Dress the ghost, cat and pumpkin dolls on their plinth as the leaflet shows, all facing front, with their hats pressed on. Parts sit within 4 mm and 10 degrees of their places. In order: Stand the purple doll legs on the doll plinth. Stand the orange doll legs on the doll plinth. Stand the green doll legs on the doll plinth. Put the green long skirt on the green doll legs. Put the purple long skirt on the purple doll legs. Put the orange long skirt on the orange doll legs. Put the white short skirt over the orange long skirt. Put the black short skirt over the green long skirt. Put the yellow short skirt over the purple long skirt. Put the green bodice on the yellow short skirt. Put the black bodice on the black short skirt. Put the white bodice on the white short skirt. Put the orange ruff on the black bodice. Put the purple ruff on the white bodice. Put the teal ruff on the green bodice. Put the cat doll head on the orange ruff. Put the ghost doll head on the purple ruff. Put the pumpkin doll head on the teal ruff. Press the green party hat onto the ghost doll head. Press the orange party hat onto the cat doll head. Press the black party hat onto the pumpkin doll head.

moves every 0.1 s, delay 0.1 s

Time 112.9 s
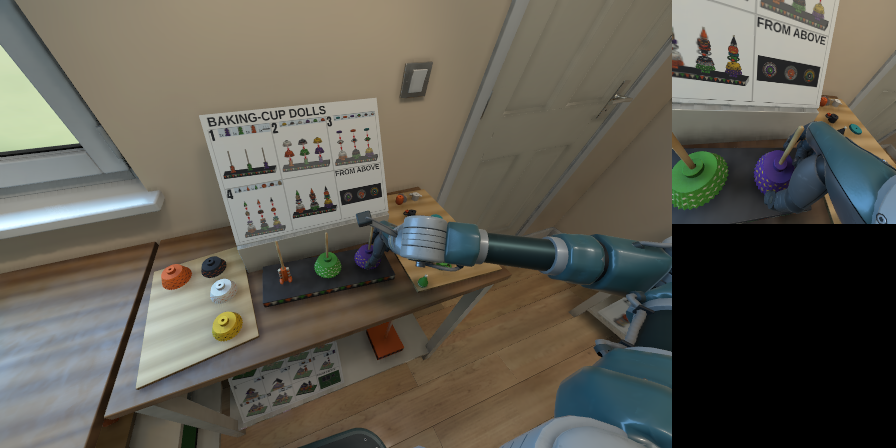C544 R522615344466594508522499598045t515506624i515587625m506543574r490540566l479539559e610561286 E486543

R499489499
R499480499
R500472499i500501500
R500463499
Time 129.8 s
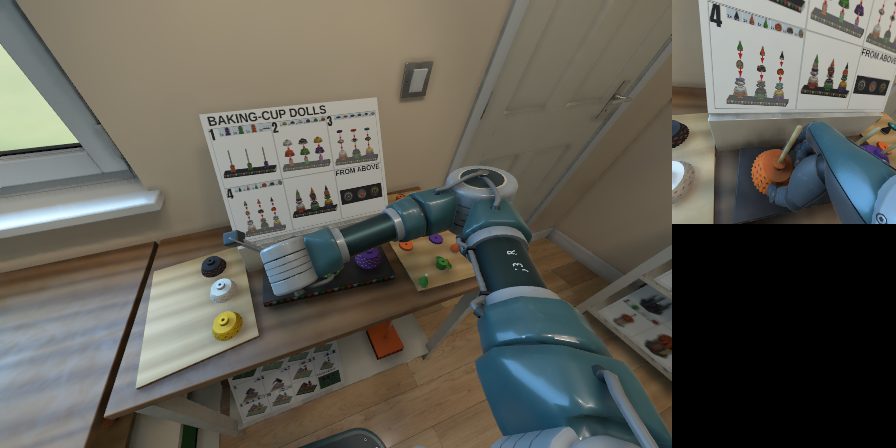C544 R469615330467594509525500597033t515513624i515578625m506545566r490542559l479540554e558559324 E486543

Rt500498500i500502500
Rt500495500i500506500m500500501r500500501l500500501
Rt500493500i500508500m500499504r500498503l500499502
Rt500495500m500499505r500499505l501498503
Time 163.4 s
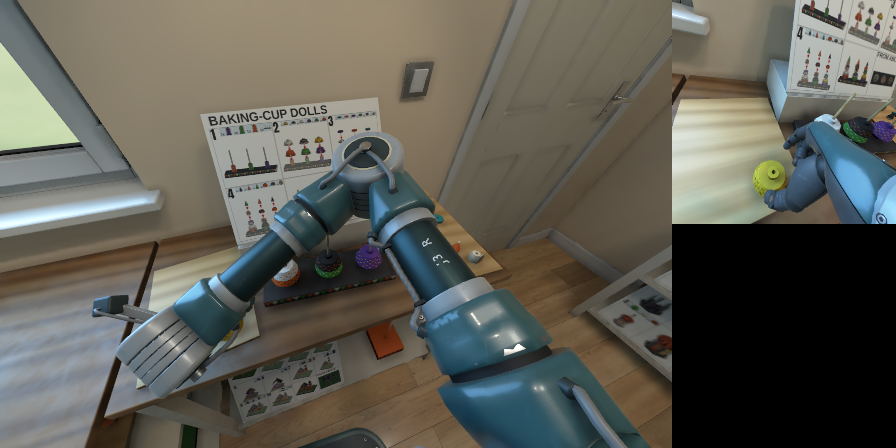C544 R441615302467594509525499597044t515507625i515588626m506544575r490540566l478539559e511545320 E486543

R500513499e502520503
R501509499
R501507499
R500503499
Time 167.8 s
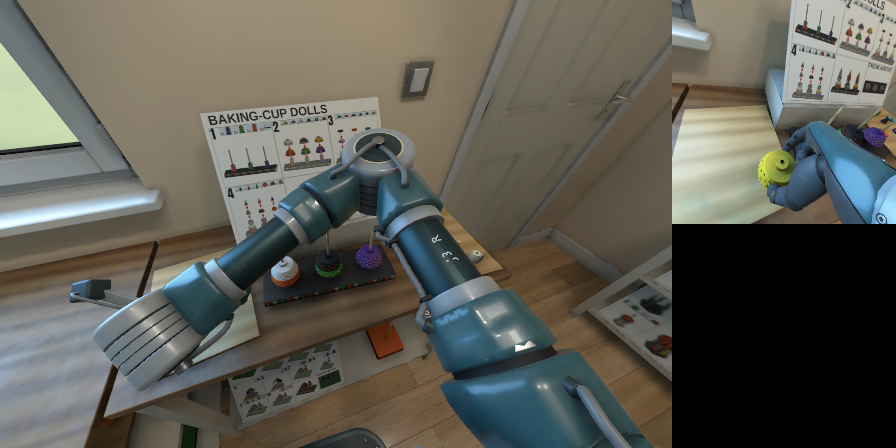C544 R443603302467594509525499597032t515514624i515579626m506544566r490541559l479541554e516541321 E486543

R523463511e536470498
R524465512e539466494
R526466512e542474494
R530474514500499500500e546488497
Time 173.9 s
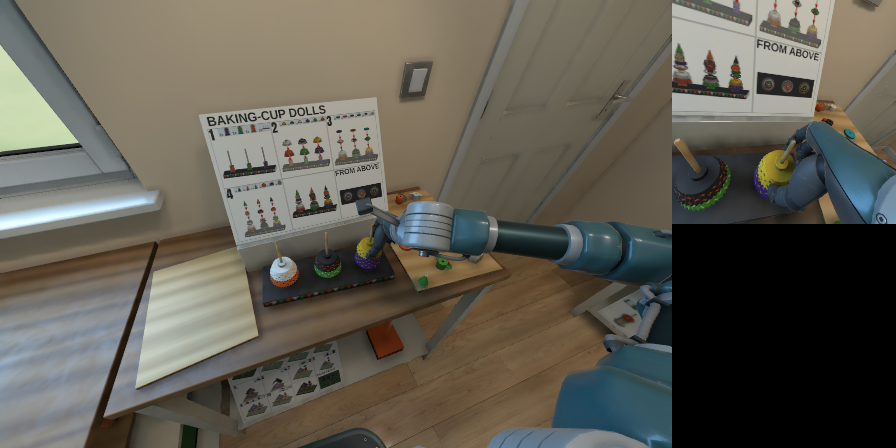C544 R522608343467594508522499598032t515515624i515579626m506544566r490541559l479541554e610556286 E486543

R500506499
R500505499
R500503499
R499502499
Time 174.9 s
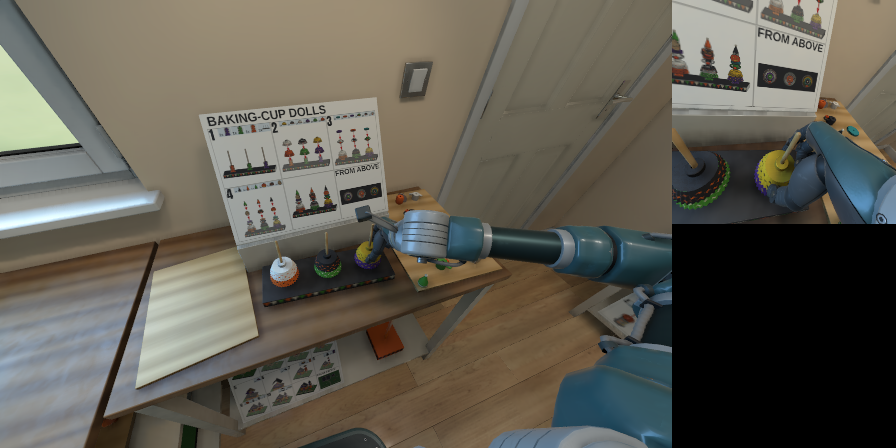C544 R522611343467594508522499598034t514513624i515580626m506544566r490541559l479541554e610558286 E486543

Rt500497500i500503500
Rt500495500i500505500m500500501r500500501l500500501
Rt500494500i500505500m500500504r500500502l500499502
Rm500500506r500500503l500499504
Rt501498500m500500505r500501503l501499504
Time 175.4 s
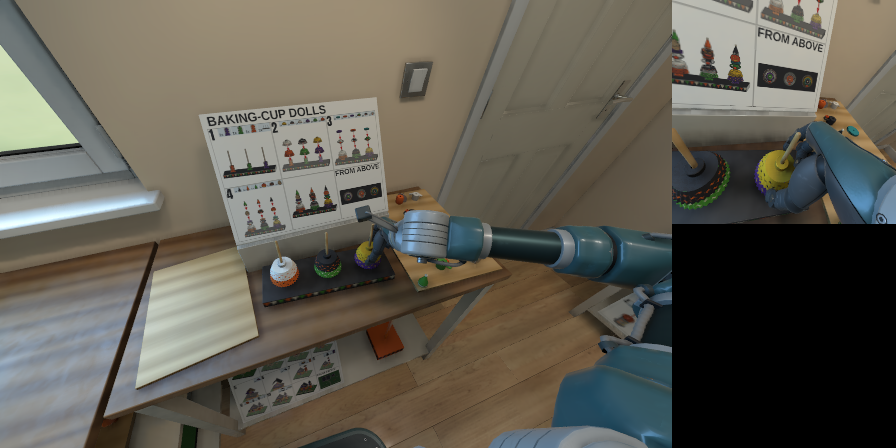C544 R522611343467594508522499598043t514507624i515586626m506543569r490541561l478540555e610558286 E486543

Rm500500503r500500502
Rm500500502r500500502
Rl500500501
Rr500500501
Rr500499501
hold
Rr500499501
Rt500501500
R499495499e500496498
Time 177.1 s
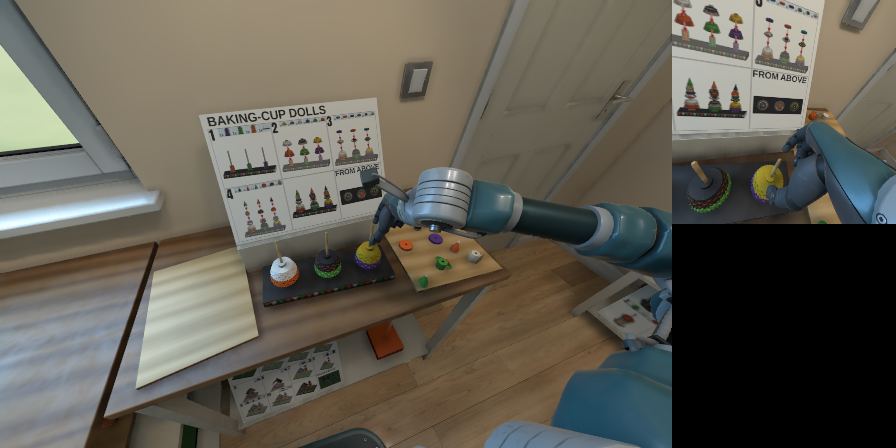C544 R523591343467594508522499597035t515512624i515581625m506543574r490541566l479539559e611552284 E486543

R540495498499504498500t500504500i500495500
R546505497499505497500t500504500
R545511497499505497500t500504500i500497500
R542518498499505498500t500501500i500497500
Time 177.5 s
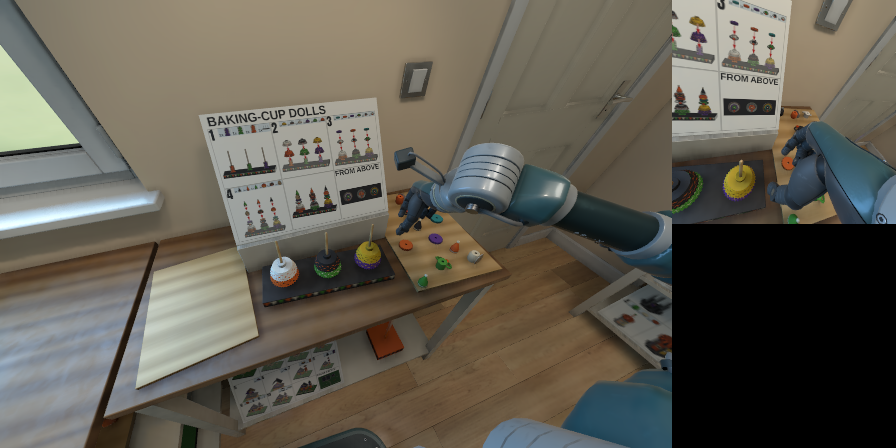C544 R539587342470595509528500596027t515517624i515575625m506543574r490540566l478539560e617555272 E486543

R538524500500505498500t500504500i500494499m500500498r500500498l501500498
R536527500500504498500t499500500i500499500m500501500r500500501l501500500e506513469
R534528499500503498500t500505499i500496499m500500499r500500499l500500499e504512471
R531527499499503498500t500501500i500502500m500500501r500500501l500500501e504509474
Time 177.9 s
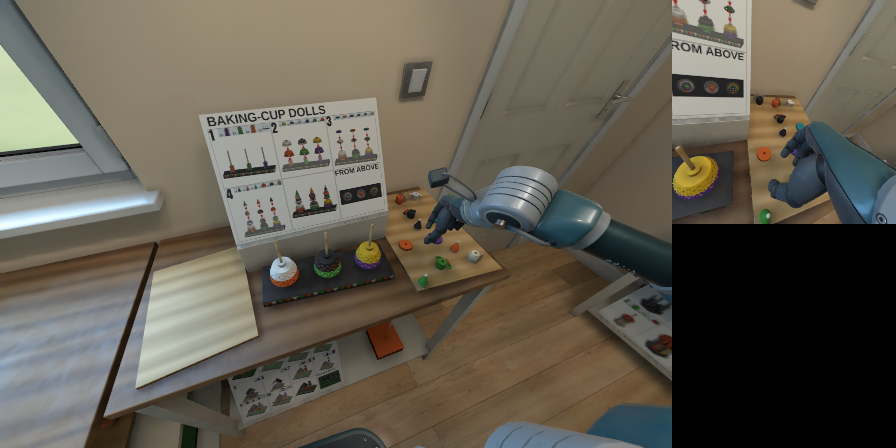C544 R556596343473596509534500594022t515520624i515571625m506544573r490540565l479539559e622559258 E486543

R528525499500503498500
R523524499500503499500
R518523499500502499500
R510521499500501499500
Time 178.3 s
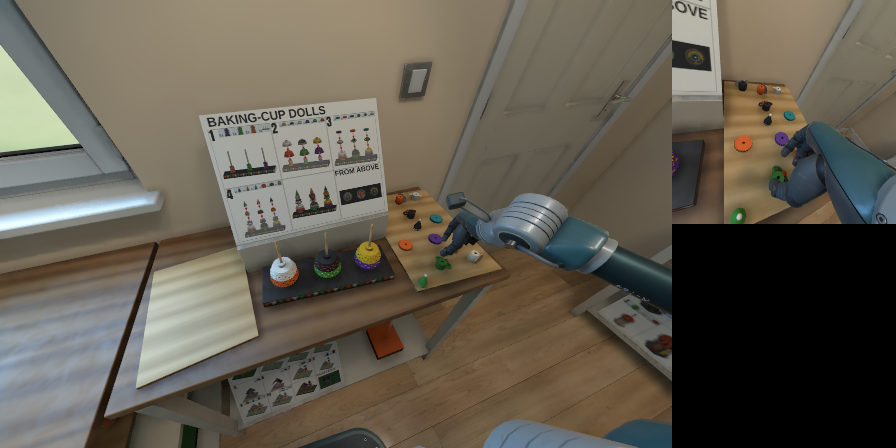C544 R569608343475596510538500592022t515521624i515572625m506544574r490540566l479539559e623563249 E486543

R505520499500501499500
R502518499
R500514499
R499509499
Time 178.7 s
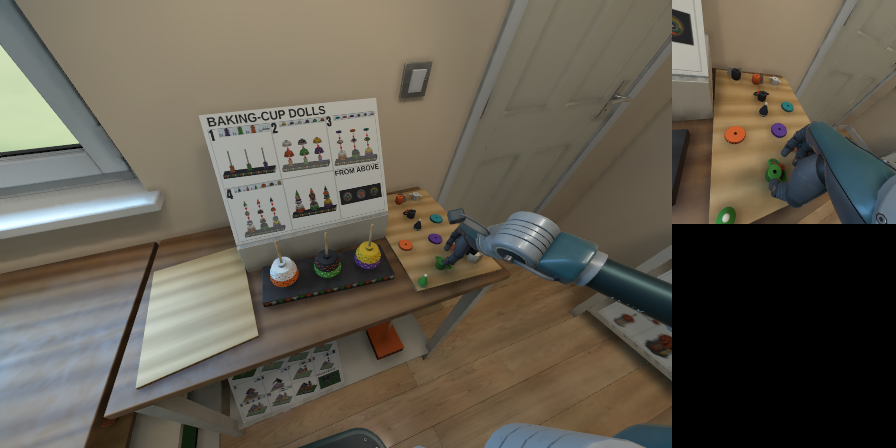C544 R572617343476597510539500592022t515521624i515573625m506544574r490540566l479539559e623562248 E486543

R499505500
hold
hold
hold
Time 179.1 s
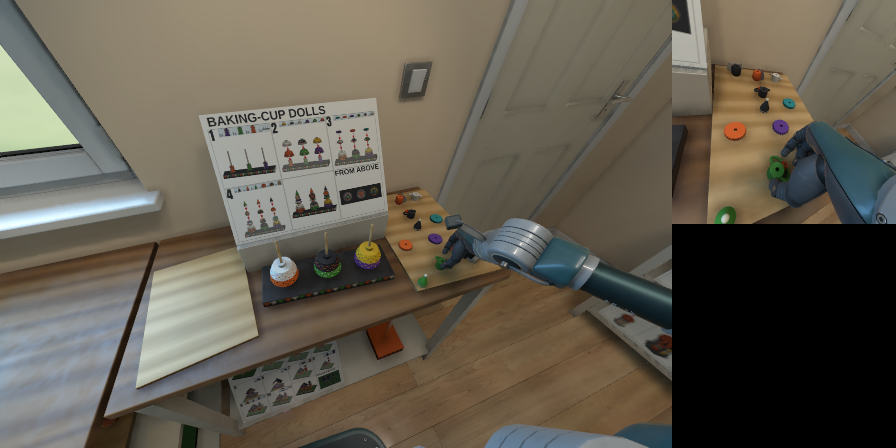C544 R572620343476597510539500592022t515521624i515573625m506544574r490540566l479539559e623562248 E486543

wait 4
R499502499t500502500i500499500
R499504499t500506499i500496499m500500498r500500498l500500498
R499506498t500501500i500500501m500500501r500501500l501500500
R499506498t500504500i500496500m500500499r500500499l500500499
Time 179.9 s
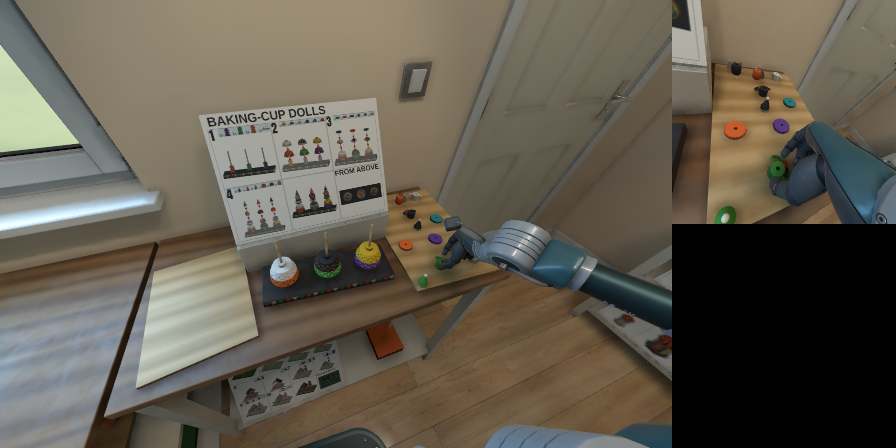C544 R572621343477597510539500592018t515525624i515570625m506544573r490540565l479539559e623562248 E486543

R499505498t500497501i500501501m500500501r500500501l500500501
R500504499
hold
R499501499
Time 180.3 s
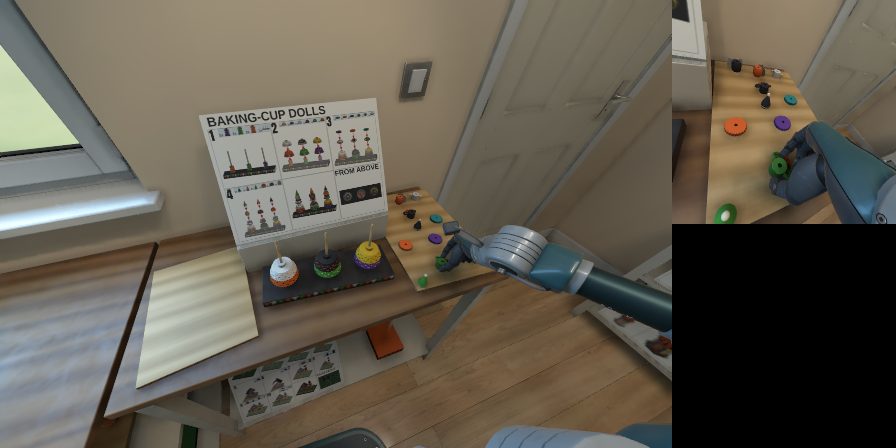C544 R572623342476597510539500592020t515523625i515572626m506543574r490540566l479539559e623562248 E486543

Rt500504500i500496500
Rt500506500i500493500
Rt500506500
Rt500505500i500493500
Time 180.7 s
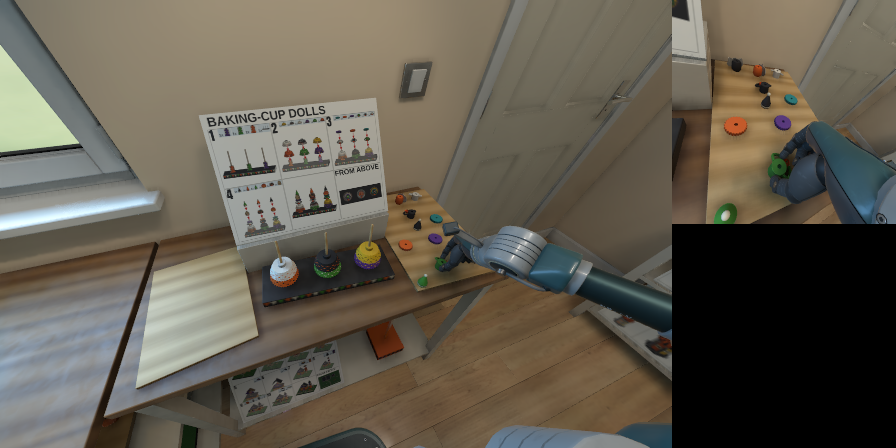C544 R572623342476597510539500592014t515526625i516567626m506543574r490540566l479539559e623562249 E486543

Rt500505500i500493500
Rt500503499i500496499
Rt501506498i501493498m500500498r500500498l500500498
Rm500500497r500500497
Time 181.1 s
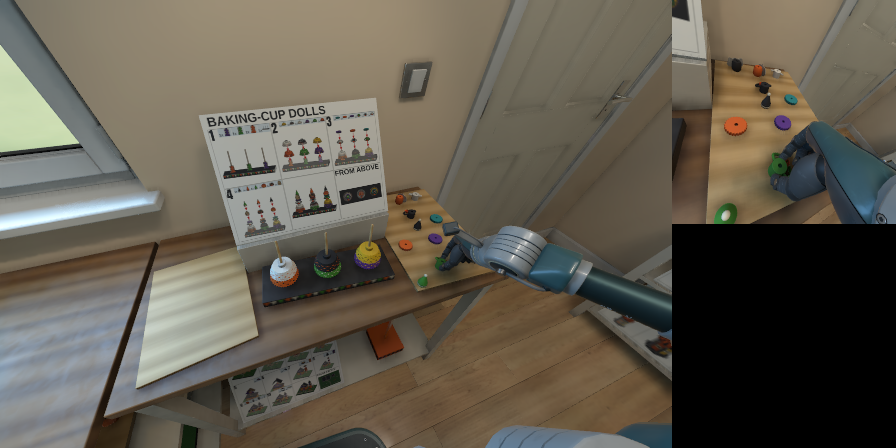C544 R572623342476597510539500592011t515528625i515563626m506543574r490540566l479539559e623562249 E486543

Rt500509498i501492498m500500497r500500497l501500497
Rm500500497r500500497
Rm500500497r500500497l501501498
hold
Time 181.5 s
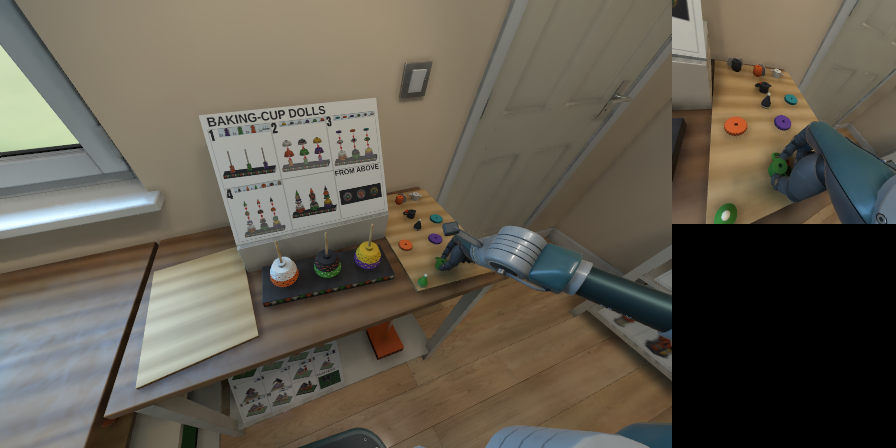C544 R572623342476597510539500592010t515529624i515563626m507544570r490540562l479539556e623562249 E486543

R500496499m500500497r500501498l500501498
R500493499
R499489499
R499486499
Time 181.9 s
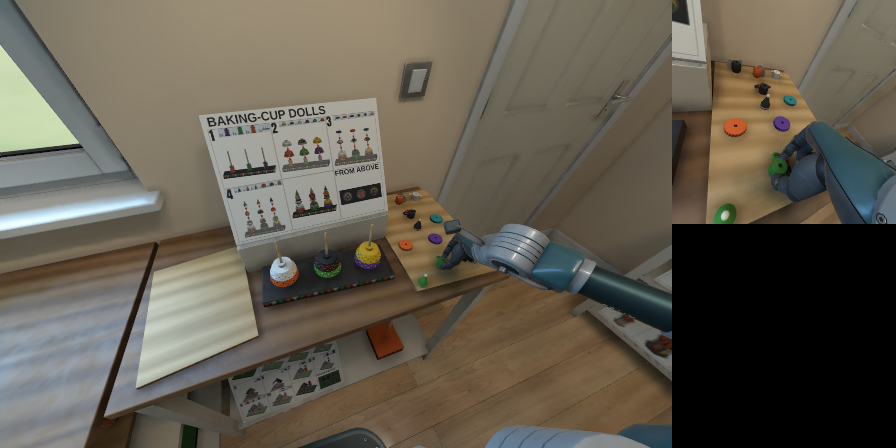C544 R572622342476597510539500592010t515529624i515563626m507544567r490541560l479541554e623562248 E486543

R499488499
R499491500
R499495499
hold
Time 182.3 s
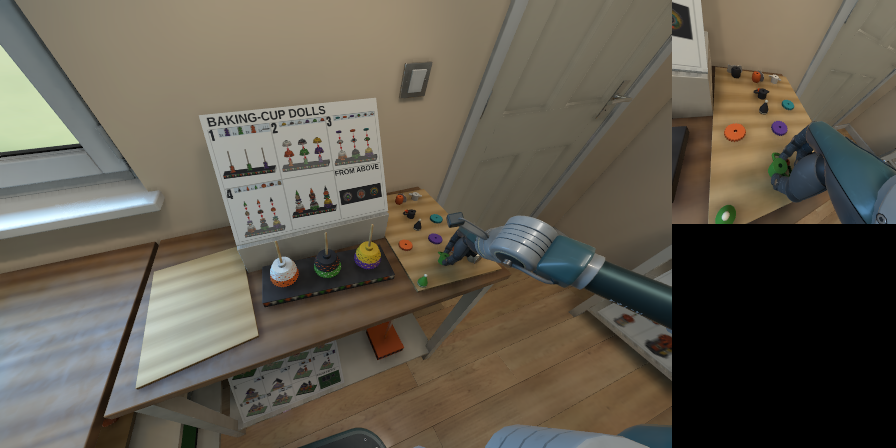C544 R572617342476597510539500592010t515529624i515563626m507544567r490541560l479541554e623562247 E486543

hold
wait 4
R499496499500502500500
R498492499500504500500
R496486499500507500500e500504503
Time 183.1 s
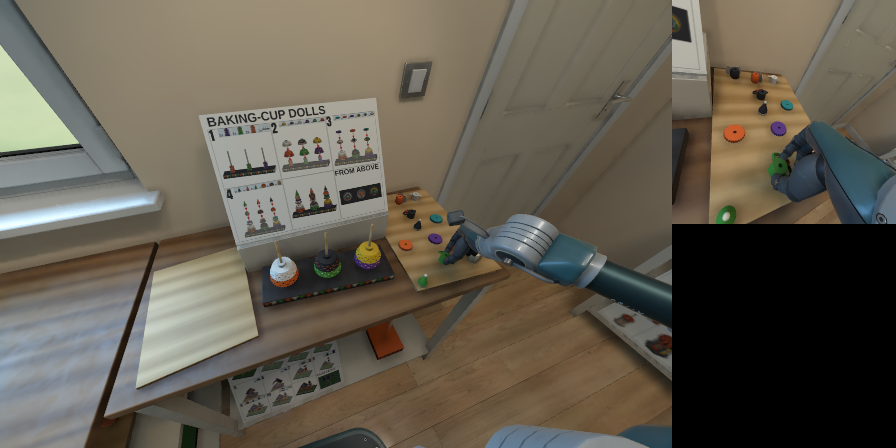C544 R572616342476597510541500591010t515529624i515563626m507544567r490541560l479541554e623562247 E486543

R496482499500510499500
R495479499501513499500
R493478498501515499500
R491480498500516499500
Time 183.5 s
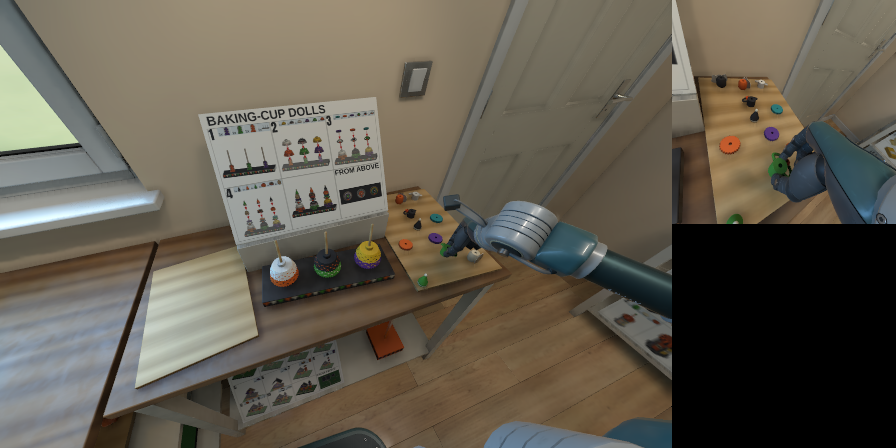C544 R571608342479597515555499583010t515529624i515563626m507544567r490541560l479541554e623562251 E486543

R488483499500517499500
R487485499500517499500
R487485499500516499500
R488485499499516499500
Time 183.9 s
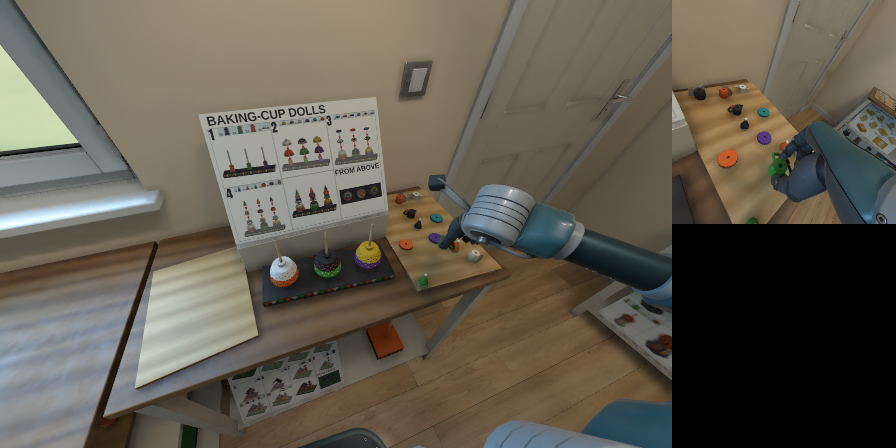C544 R566601342484597520574498567010t515529624i515563626m507544567r490541560l479541554e621559262 E486543

R488484500500516499500
R487484500500516499500t502508499r499501499
R487485499500516499500
R487485499500516499500
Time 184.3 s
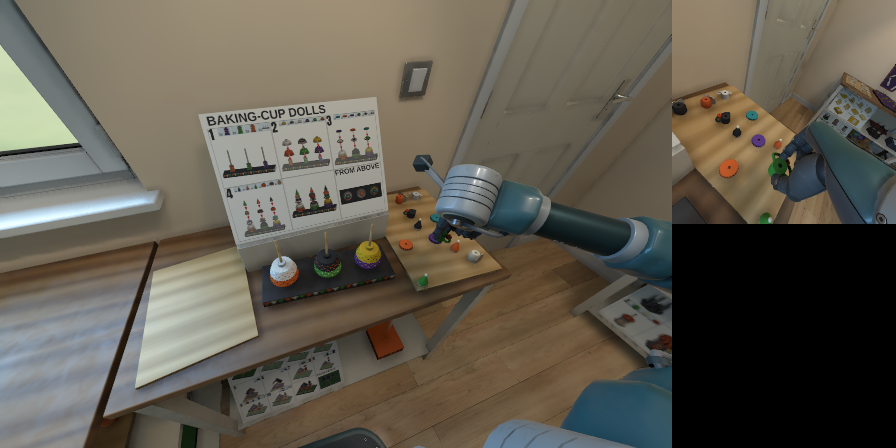C544 R562594342490597523588497548010t515529625i515563626m507544567r490541559l479541554e616555276 E486543

R487486500499516499500e483484528
R486488500499516500500e481472525
R486489500500517500500e480463521
R486489500500517499500e477461518
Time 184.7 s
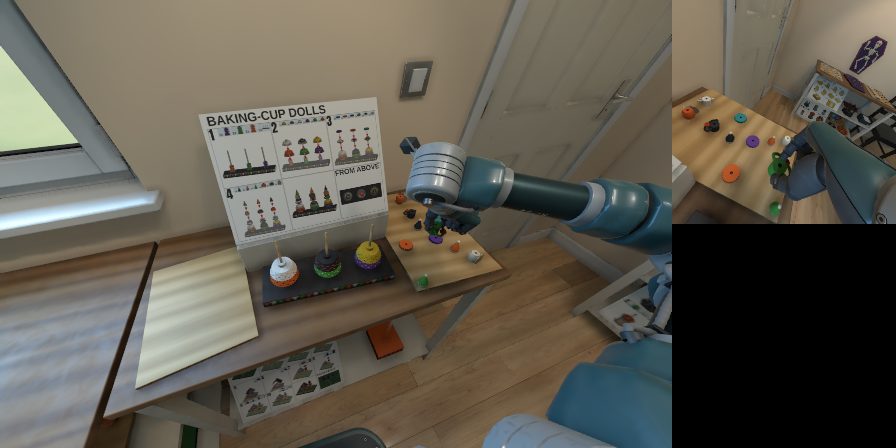C544 R557590342497597524597497525010t516529625i515563626m507544567r490542559l479541554e608548288 E486543

R486490501499516499500e475464517
R485490501499516499500e474469516
R485491501500516499500e473472515
R485492501500516499500t500508498e474476513
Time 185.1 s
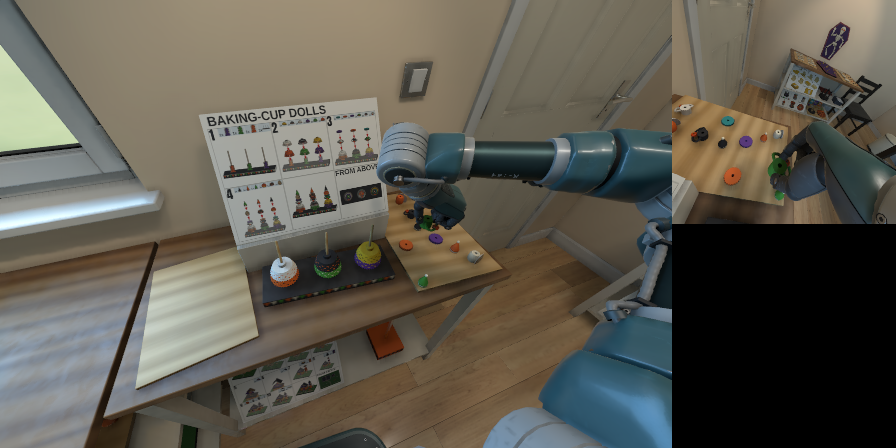C544 R551585343504597523600496501010t516529625i515563626m507544567r490542559l479541554e597531296 E486543

R486491501499516500500e474478511
R485491500499517500500e474481510
R485492501500517499500e474483510
R483494502500516499500e474486511
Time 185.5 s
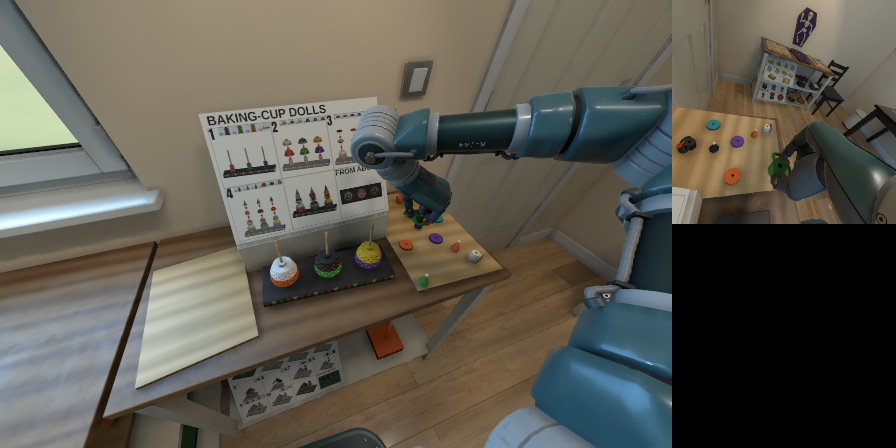C544 R545581344510597521597495476010t515529625i515563626m507544567r490542559l479541554e586521301 E486543

R482496502499516500500e473489511
R481497502499516500500e473491510
R481497502499516500500e473493510
R481497502499515500500e474494509
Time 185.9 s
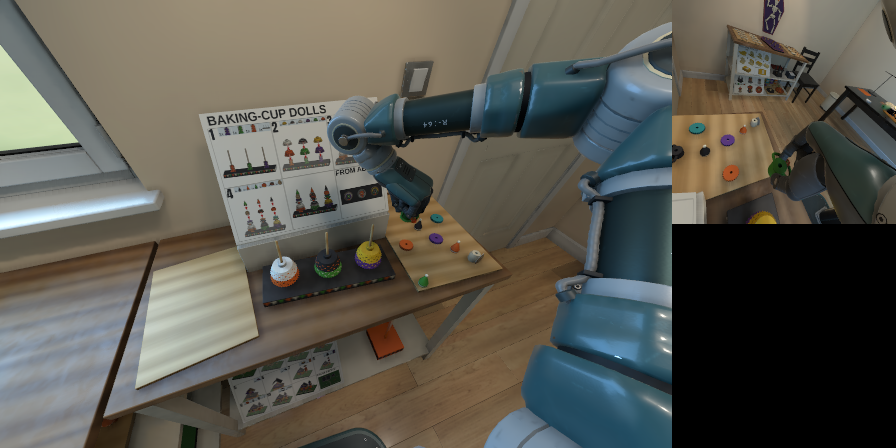C544 R538580345516597517588494454010t515529625i515563626m507544567r490542559l479541554e574516305 E486543

R481498501500514500500e475496508
R480499500500513500500e477498507
R479499498500511500500e477499507
R478501496500508500500e479500507
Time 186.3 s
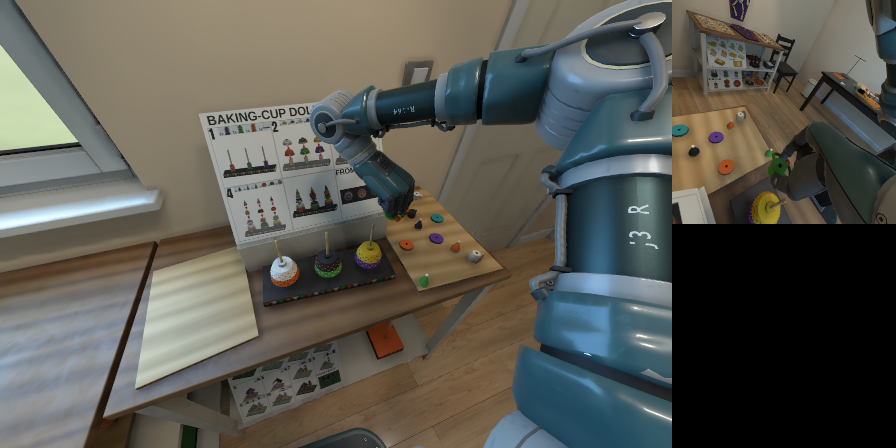C544 R530579346519597512577493436010t515529625i515563626m507544567r490542559l479541554e563513309 E486543

R478503495500506500500
R481504495500504500500
R486504495500502500500
R493504496
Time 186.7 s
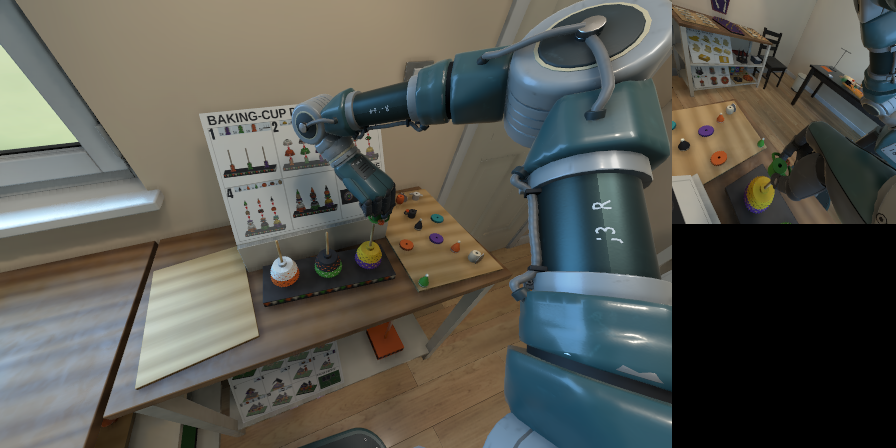C544 R522581344521597511571493430010t515529625i515563626m507544567r490542559l479541554e556513311 E486543

R498504497
hold
hold
hold
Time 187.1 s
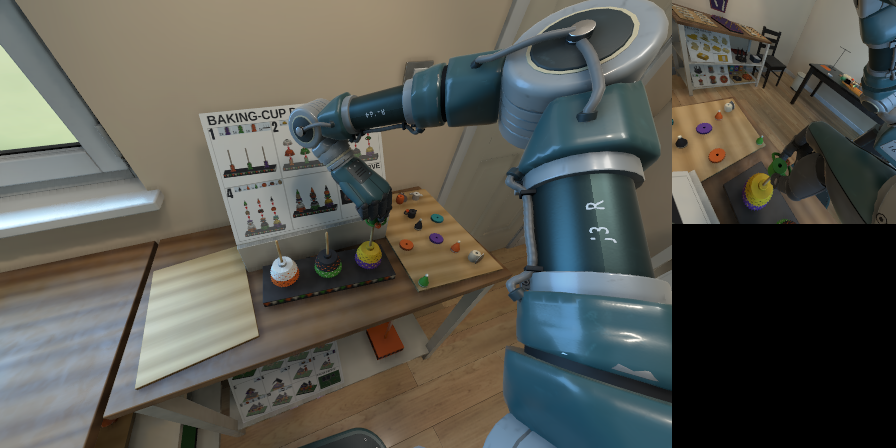C544 R521582343520597511571493430010t515529625i515563626m507544567r490542559l479541554e554514312 E486543

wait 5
R499500498
R499501497500498500500t499508498
R499501496500497501500
hold
R499500497500499500500
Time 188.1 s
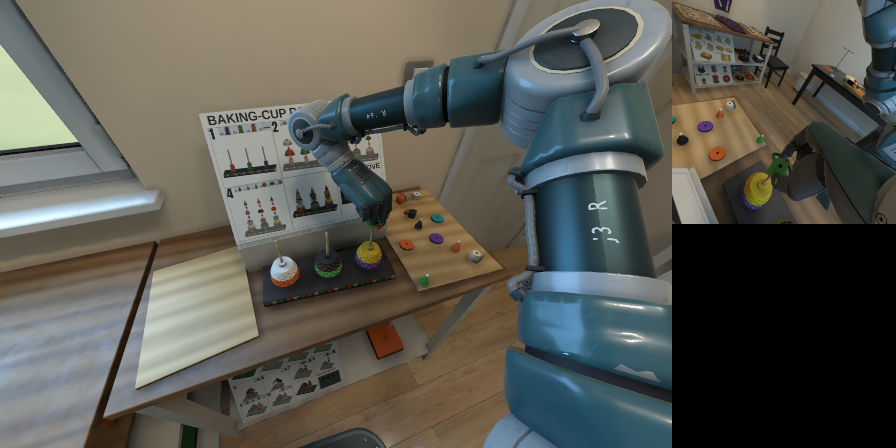C544 R521583343519598511573493432010t514529625i515563626m507544567r490542559l479541554e555514311 E486543

R499500498500499500500
hold
hold
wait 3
Rt502508498
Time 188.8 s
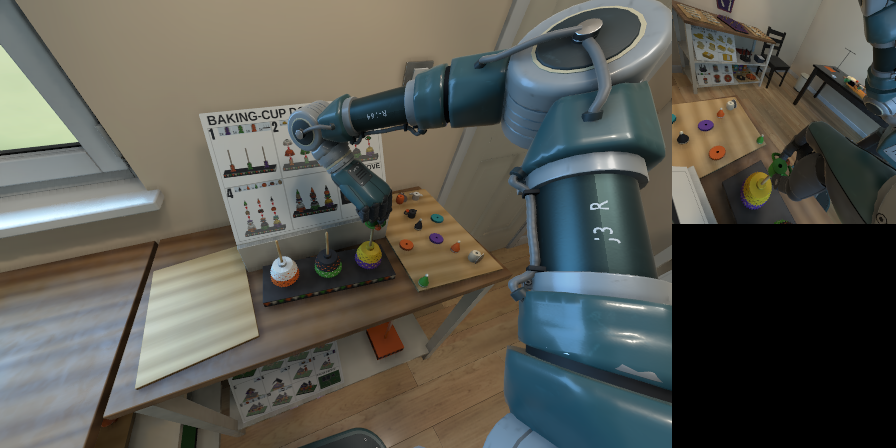C544 R521583342519598511574493433010t514529625i515563626m507544567r490542559l479541554e555514311 E486543

hold
hold
R500500499501501500500
R500500499501502500500
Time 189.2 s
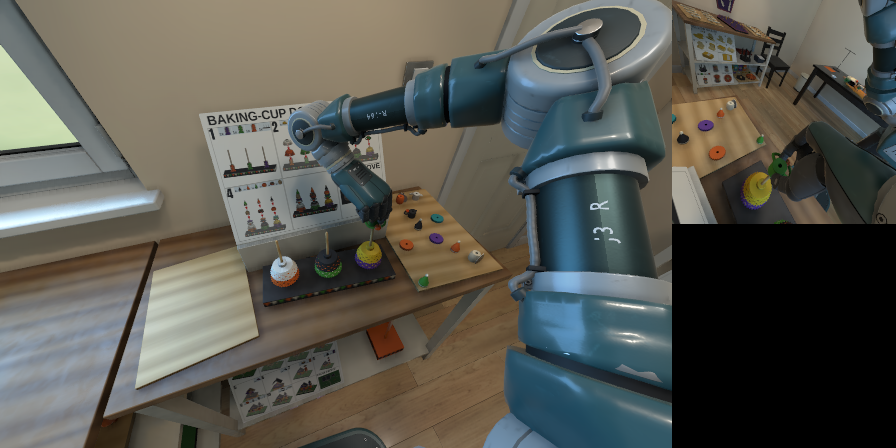C544 R521583342519598511574493433010t515529625i515563626m507544567r490542559l479541554e555514311 E486543

R500502499500502500500
R500504499
R500505499
R499506499
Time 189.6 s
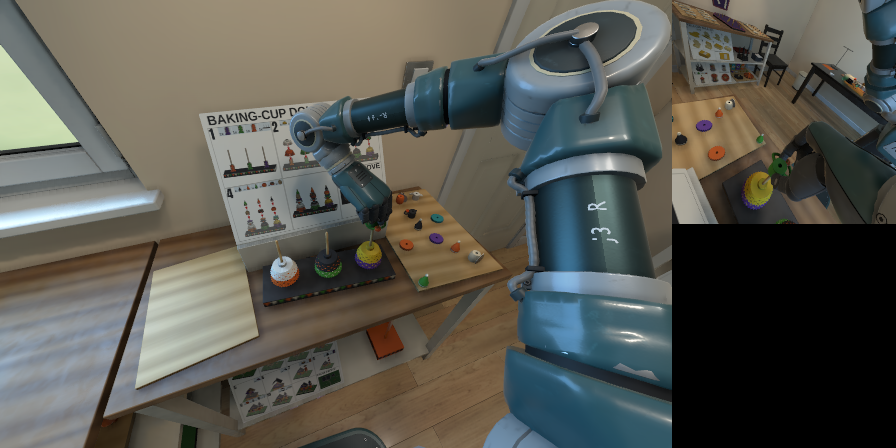C544 R521584343519598511572494431010t515529625i515563626m507544567r490542559l479541554e555514312 E486543

R499507499
R499507499
R499506499
R499506499
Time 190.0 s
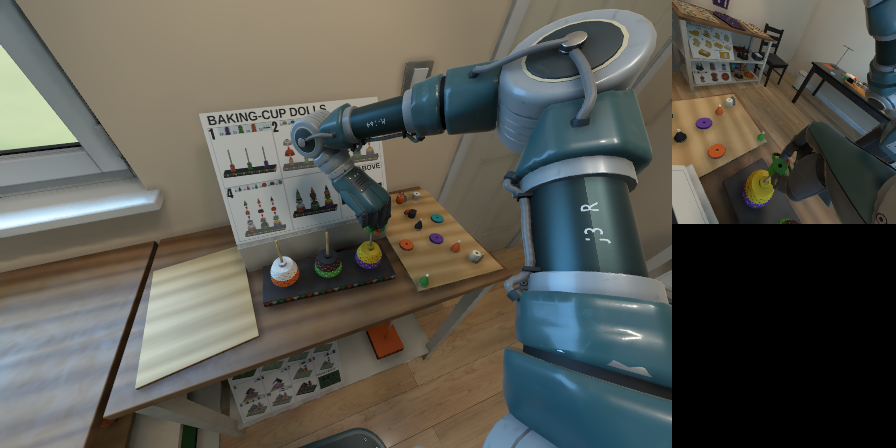C544 R521587343519598511572494431010t515529625i515563626m507544567r490542559l479541554e555516313 E486543

R500506499
R500506499
R499505499
R499505499
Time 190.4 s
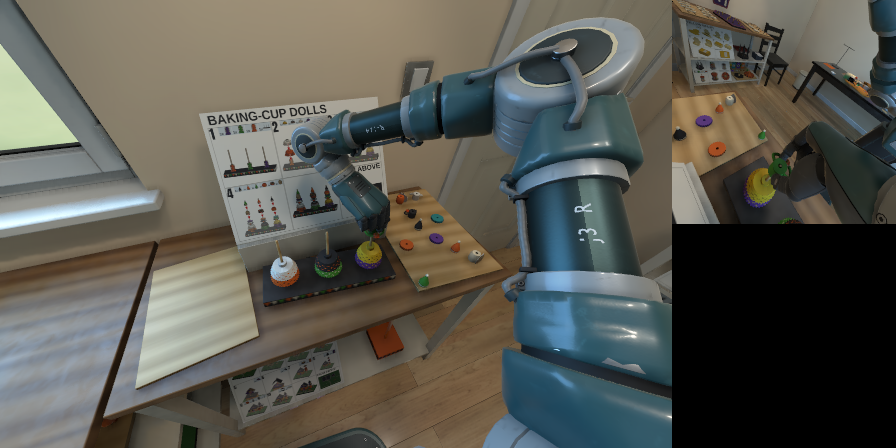C544 R521590343519598511572494431010t515528625i515563626m507544567r490542559l479541554e555517313 E486543

hold
hold
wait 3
R500502498
R500505498
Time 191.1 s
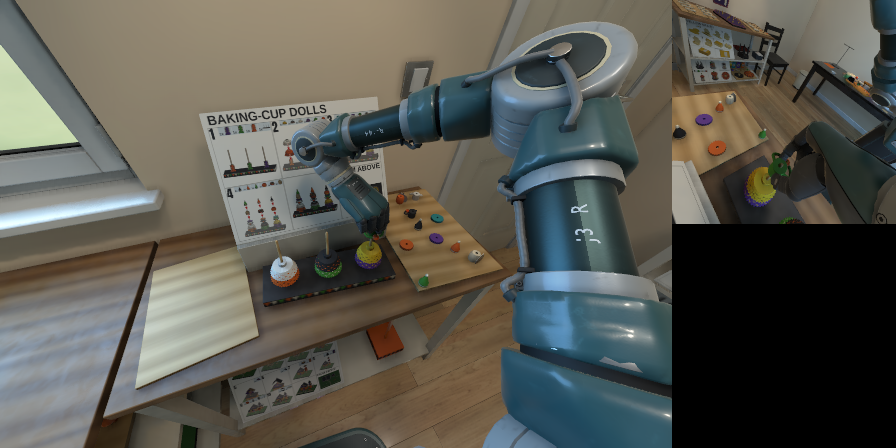C544 R521591343519598511572494431010t515529625i515563626m507544567r490542559l479541554e555518314 E486543

R500510498
R499513499
R499513499
R499512499
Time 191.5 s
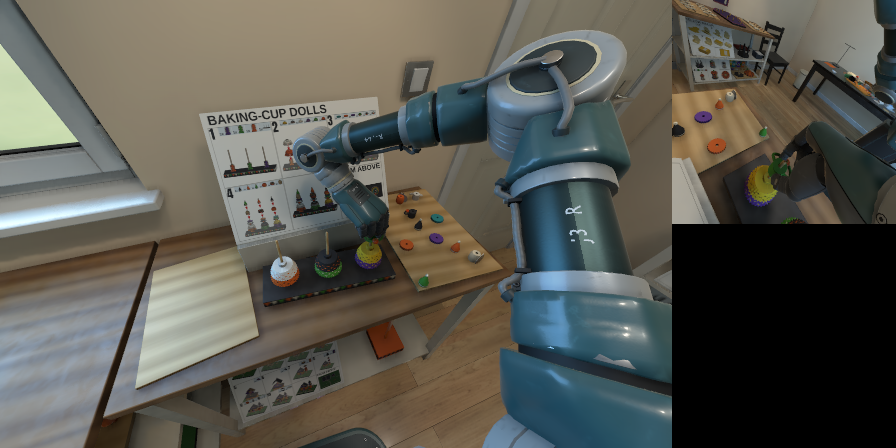C544 R521595343519598511572494431010t515529625i515563626m507544567r490542559l479541554e555520315 E486543

R500510499
R500509499e497503502
R499507499
R499506498
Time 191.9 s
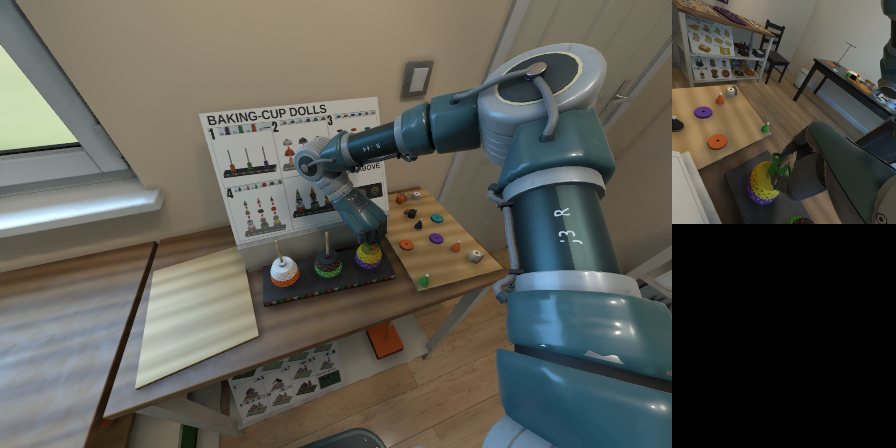C544 R521600343519598511572494431010t515528625i515563626m507544567r490542559l479541554e554522316 E486543

R500504498
R500503498
R499501499
Rt501506499i501495499
